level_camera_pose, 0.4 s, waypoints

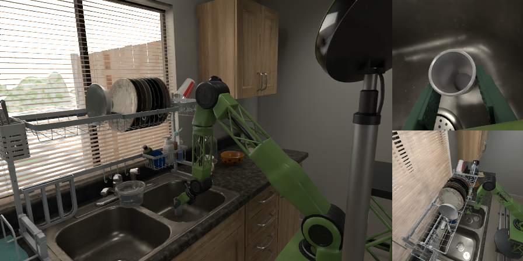R -126 693 1315, -56 70 44, 62 0 78, 47. Base. Camera 1507, -1 20 98, 100 3 0
R468673579444570544562500578047 B500500500

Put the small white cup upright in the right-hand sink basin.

R468676579444570544562500578036
